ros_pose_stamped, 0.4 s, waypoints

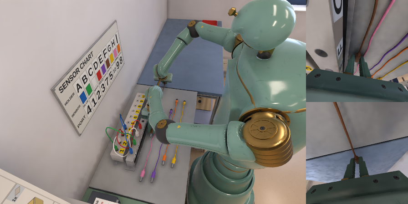R 456 -387 44, 0 -54 -84, 100 -1 0, 12. L 451 -1 18, 0 42 -91, -100 0 1, 14. Base. Camera 269 549 836, 20 -67 -72, -97 -24 -5
right_pose: {position: {x: 0.4556, y: -0.3868, z: 0.0437}, orientation: {x: 0.680, y: 0.677, z: -0.199, w: 0.197}}
right_gripper: {position: 0.0124}
left_pose: {position: {x: 0.4511, y: -0.0009, z: 0.0181}, orientation: {x: -0.689, y: 0.692, z: 0.155, w: 0.151}}
left_gripper: {position: 0.0144}
base: {forward: 0.0000, left: 0.0000, turn_left: 0.000}

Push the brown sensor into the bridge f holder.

right_pose: {position: {x: 0.4552, y: -0.3830, z: 0.0479}, orientation: {x: 0.686, y: 0.683, z: -0.178, w: 0.177}}
right_gripper: {position: 0.0004}
left_pose: {position: {x: 0.4461, y: -0.0030, z: 0.0267}, orientation: {x: -0.693, y: 0.696, z: 0.134, w: 0.134}}
left_gripper: {position: 0.0003}
base: {forward: -0.0003, left: 0.0005, turn_left: 0.000}
